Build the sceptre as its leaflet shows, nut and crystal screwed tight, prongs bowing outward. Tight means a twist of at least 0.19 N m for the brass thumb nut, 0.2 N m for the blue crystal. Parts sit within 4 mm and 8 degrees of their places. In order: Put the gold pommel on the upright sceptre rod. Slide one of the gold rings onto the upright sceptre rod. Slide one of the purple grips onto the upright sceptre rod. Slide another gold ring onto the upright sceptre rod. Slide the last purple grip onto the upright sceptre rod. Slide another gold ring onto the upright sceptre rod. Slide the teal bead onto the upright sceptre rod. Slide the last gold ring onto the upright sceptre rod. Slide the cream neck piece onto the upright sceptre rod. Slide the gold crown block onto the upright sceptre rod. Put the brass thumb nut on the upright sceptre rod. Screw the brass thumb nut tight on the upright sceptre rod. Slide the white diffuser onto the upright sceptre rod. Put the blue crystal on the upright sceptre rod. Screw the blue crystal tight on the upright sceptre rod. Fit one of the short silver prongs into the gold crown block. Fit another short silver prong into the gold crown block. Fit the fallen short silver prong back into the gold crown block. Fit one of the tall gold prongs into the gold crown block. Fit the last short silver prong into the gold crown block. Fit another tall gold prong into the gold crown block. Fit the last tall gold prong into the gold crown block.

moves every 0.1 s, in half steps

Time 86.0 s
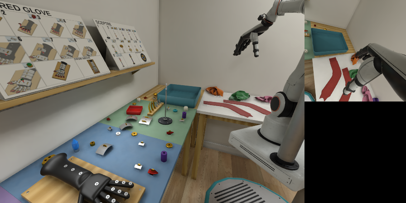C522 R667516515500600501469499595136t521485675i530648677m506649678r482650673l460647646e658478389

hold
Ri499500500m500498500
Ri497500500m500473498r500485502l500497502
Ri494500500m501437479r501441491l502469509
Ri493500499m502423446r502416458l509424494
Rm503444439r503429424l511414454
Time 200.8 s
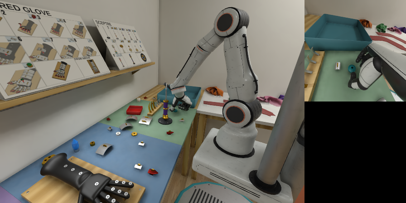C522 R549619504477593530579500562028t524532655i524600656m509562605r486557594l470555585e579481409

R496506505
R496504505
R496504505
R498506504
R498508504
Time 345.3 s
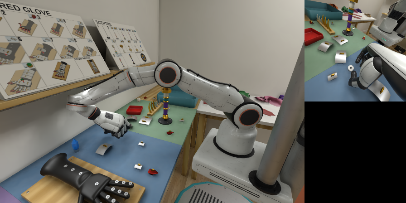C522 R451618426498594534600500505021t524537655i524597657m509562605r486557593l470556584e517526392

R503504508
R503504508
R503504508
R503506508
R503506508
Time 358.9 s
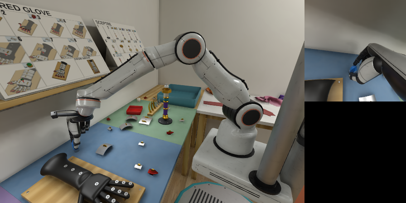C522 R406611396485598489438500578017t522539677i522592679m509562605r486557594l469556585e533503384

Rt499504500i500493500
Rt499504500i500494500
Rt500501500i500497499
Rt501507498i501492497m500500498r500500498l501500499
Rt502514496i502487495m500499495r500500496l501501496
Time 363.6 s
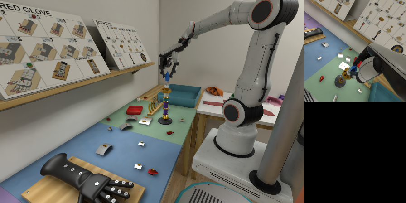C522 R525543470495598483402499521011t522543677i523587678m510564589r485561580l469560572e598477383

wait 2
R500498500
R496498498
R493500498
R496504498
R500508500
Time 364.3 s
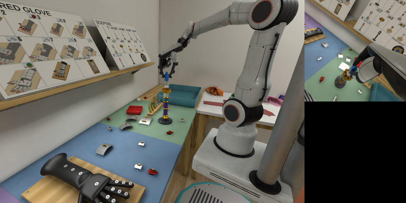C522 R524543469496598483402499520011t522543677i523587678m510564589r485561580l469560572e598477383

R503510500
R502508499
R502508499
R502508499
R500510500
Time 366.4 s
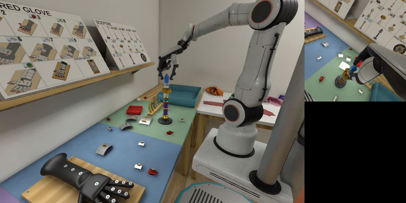C522 R524546469495598483402499521021t522536677i522595679m510562594r485559583l469558575e598477383

Rm499499505r500498510l501499506
R502498499503500500500t499502500m499500503l500499503
R503498498510498497500m500500503r500499506l500500502
R502498496519496496500m500502505r500500503l501500502
R501498494524498495500m500502505r500500502l501500502
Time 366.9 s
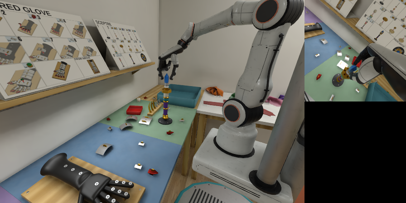C522 R524546470498600493402499519019t521538677i522595679m509563602r486557592l469556581e599477380

R500498490522500496500m500500503l501500502
R498498484513500498500m500499502l500500503
R499500476m500499502
R514500472l501500502
R527498480l501499501
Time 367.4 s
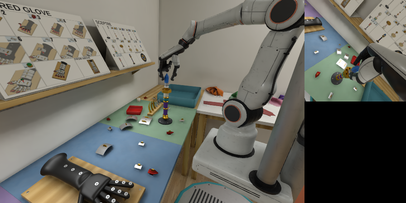C522 R526546464499600501402499519019t521538677i522595679m509562605r486557593l470556584e604478371

R529498529
R515500574i500498499
R481502574i499493498
R447502527i499491498
R449500461i499499500
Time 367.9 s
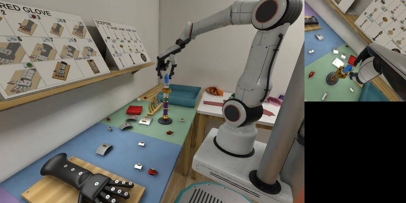C522 R521547474500600499402500519019t520538677i521594678m509562605r486557594l470555585e599477380

R478498424
R523498430t506503500i500501500
R553500471t510509499
R552500536t502503500
R522500576
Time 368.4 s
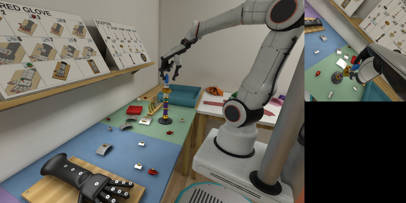C522 R528546468498600501402498518022t522539677i522603679m509562605r486557594l470555585e603479371

R481502574t499500500i499494499
R449502528i500491499
R448500464i500498500
R477498425
R523498430
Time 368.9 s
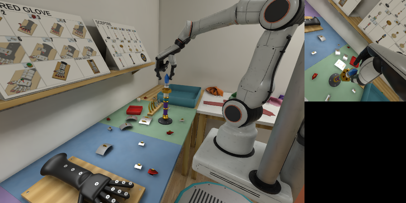C522 R521546466500600500402500518023t517533677i522594678m509562605r486557594l470555585e602478376

R553500471t511509499
R552500536t503503500
R522500576t500501500
R481502574t499499500
R449502528t499499500i500492499
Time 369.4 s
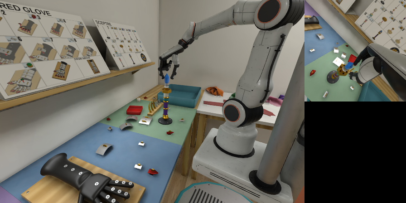C522 R525547475499600500402499519019t522539677i522595678m509562605r486557594l470555585e599477378

R450500463i500498500
R478498424
R523498430i499500500
R553500471t509509500
R550500537t502503500
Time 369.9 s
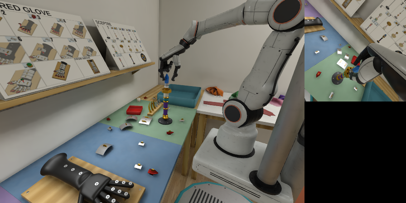C522 R527546464499600501402498519019t522538677i521596679m509562605r486557594l470555585e604479369

R523500578t500501500
R481502574
R447502527i500492498
R450500463i500498500
R478498424
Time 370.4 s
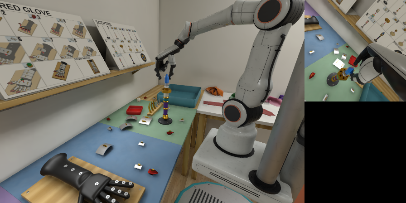C522 R521547470500600500402500518024t512533677i521594678m509562605r486557594l470555585e600477379

R522498429i500501500
R553500471t510509499
R552500536
R525500576t500501500
R481502574t499499500i499494499
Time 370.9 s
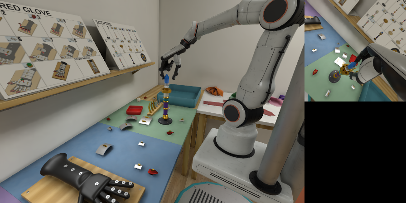C522 R528547473499600501402499519019t522539677i521598678m509562605r486557594l470555585e601478374

R447502529i500491499
R448500464i500498500
R478498424
R523496428
R550498460t510509500
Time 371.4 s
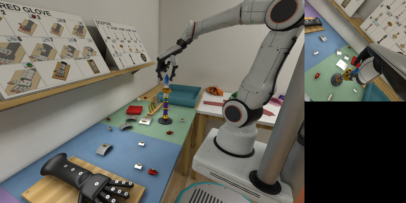C522 R523547464500600501402500519021t520536677i522594678m509562605r486557594l470555585e604478372

R542500489t503503500
R514500499t500501500
hold
hold
R511500544
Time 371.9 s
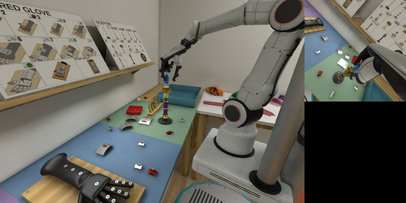C522 R528547463499600501402499519018t522539677i522594678m509562605r486557594l470555585e605479368

R512500583
R482502580
R451504534i499491498
R449500468i500498499
R474498425
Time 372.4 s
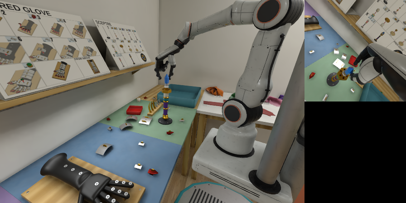C522 R521547471501600500402501518023t513533677i521594678m509562605r486557594l470555585e600477380

R519496428t505502500i500501500
R553498463t511509500
R554500529
R528500574t500501500
R483502575t499500500i499495500
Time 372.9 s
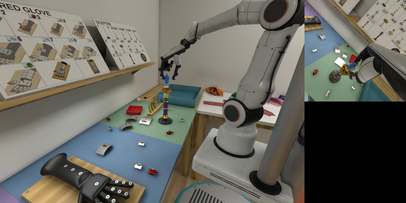C522 R528547473499600501402499519020t522539677i521598678m509562605r486557594l470555585e601478374

R451504534i500491499
R447500469i500497500
R473498423i500499500
R521496427
R553498463t511509499
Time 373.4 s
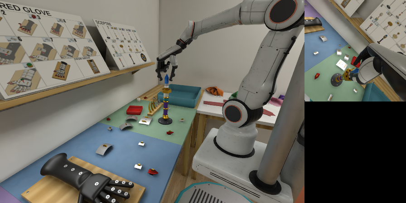C522 R524547464500600501402500519020t521537677i522594678m509562605r486557594l470555585e604478372

R554500529
R528500574t500501500
R483502575t499499500
R449504535i500491498
R449502468i500498499
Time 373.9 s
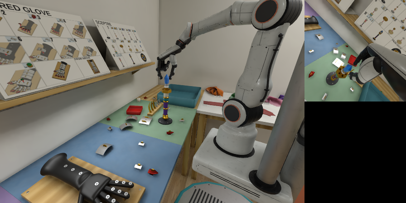C522 R522547474500600499402500519019t521538677i522594678m509562605r486557594l470555585e599477381

R474498425
R519496428t505502500
R551498462t510510500
R554500529t503504500i500501501
R528500574t500501500i499501500
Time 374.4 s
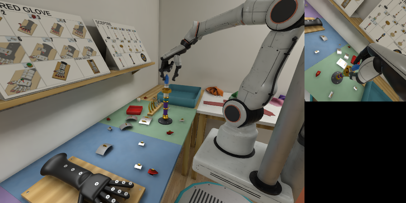C522 R528546467498600501402498518022t522539677i523603679m509562605r486557594l470555585e603479370

R483502575
R451504534i499491498
R447500469i500498500
R474498425
R521498427
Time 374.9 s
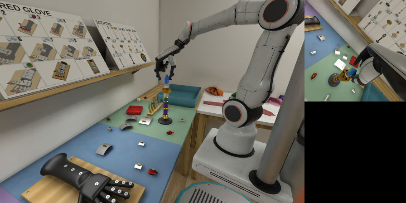C522 R521547466500600500402500518025t514532677i521595678m509562605r486557594l470555585e602478376

R553498461t514508500
R553498528
R528500574t501501500
R485502576t499500500
R452504543i498491498
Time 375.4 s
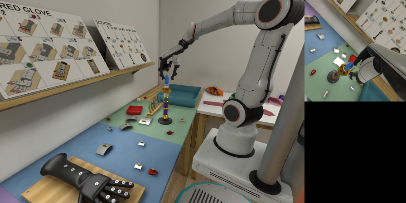C522 R525547475499600500402499518019t522539677i522596678m509562605r486557594l470555585e600477378

R447502472i500498500
R474498425
R519496426
R553498458
R553498528t506504500
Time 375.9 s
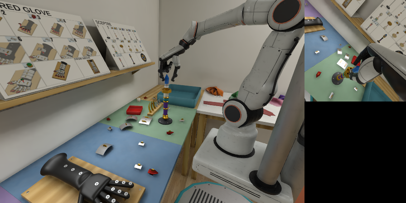C522 R527547464499600501402499519019t521538677i522595679m509562605r486557594l470555585e604479370

R528500574t501501500
R485502576
R451504541t499500500i499491498
R449500471i499498499
R472498429
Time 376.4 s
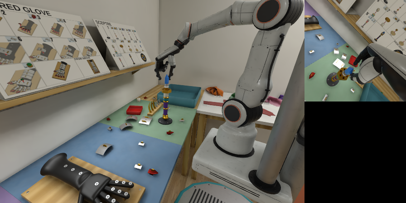C522 R521548471500600501402500518020t510536676i522594678m509562605r486557594l470555585e600477380

R507496445t505501500
R527498483t515504500
R524498512t512508499
R512500519t503502500
R504500512t500500501
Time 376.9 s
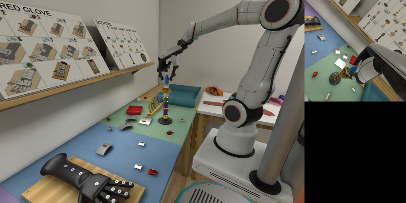C522 R524547469499600500402499519017t524539676i521594678m509562605r486557594l470555585e602478375

Rt497499500
hold
hold
R502502499t500505500i500496500
R502504499t500504500
R500504500t500504500i500496500
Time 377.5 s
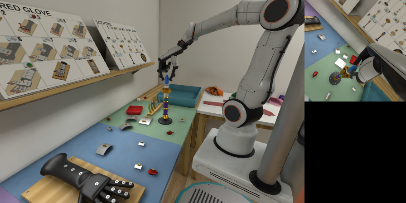C522 R524548469499600500402499519013t521542676i521591678m509562605r486557594l470555585e602478375

Rt500504500i500496500
Rt500499500i501495500
Rt500499500i500499500
Rt501510497i502490497m500500498r500500498l500501498
Rt502523493i503480493m500499495r500500496l501500496
Rt503530490i505472489r500500496l501501496
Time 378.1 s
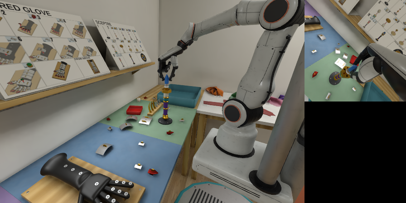C522 R524548469499600500402499519009t522544676i522588678m509562602r486557591l470556582e602478375

Ri504473490m500500495r500500496l501501496
R502498499500502500500i504473490m500500495r500500496l501501496
R502498499500518500500r500501496
R500498500500538500500m500500496r500501496l500501497
R501498502500546500500m500500496r500501496l500501497
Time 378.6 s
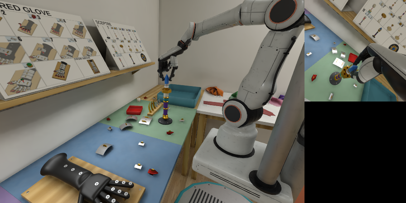C522 R524548469499600500407500537009t518544676i522587677m509562595r486558585l470557576e604478372

R503498500503544500500
R501498502503526500500t509528491m500500496r500501496l500501497
hold
R502498503502502499500t513528491m500501497r500502498l500501498
hold
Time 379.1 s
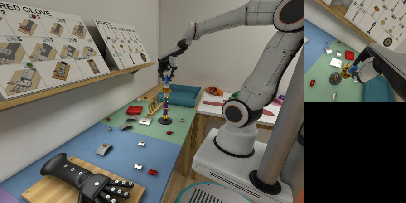C522 R524548469499600500414499551009t515544676i523587677m509563590r486559580l469559573e607480368

Rm500502498r499502499
R501500502500500500500
hold
Rt514529491r500501499
hold
R500500500500500500500
Rt515529490i503475490
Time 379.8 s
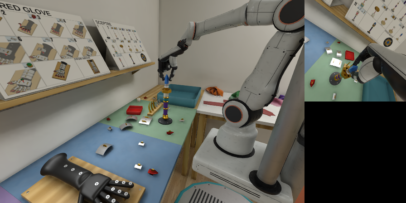C522 R524548469499600500413499550010t516544676i523587677m510564589r486561579l469559572e607479368

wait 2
Rt515528491i504477492
Rt508514497i502489497
Rt500499500i499500500
Ri499501500
Rt500499500i499501500
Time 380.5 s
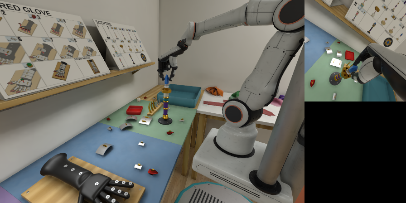C522 R524548469499600500414499550013t515542676i522589678m510564589r486561579l469559572e607479368

Rt501499500i500502500
Rt501497500i500503500
Rt501496500i500504500
Ri500502500
Rt503498500i500502500m500500503r500499502l500499502
Rt504500500m500498510r500497509l501497508
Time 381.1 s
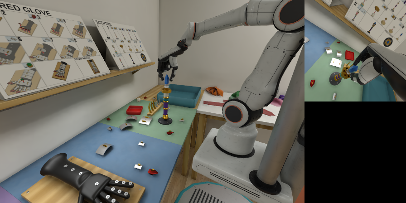C522 R524548469499600500414499551019t516538676i522593678m510564589r486561580l469559573e607480368

Ri500502500m500498507r500498506l501498506
Rt503500500m499499510r500499504l502497505
R503496500m499500508r500498505l501498504
R504494502500502500500m499500507r500497505
R502494503r500498504
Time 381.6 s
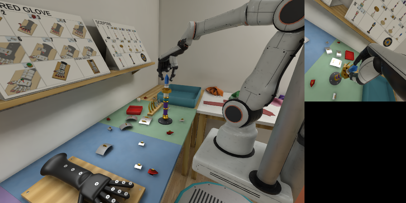C522 R524548469499600500414499551019t521538676i522595678m509562603r486556590l470554582e607480368

R501496502m500500502r500500503l500501502
hold
Rr500501502l500501502
hold
R500500500502484499500
R500500500502462499500
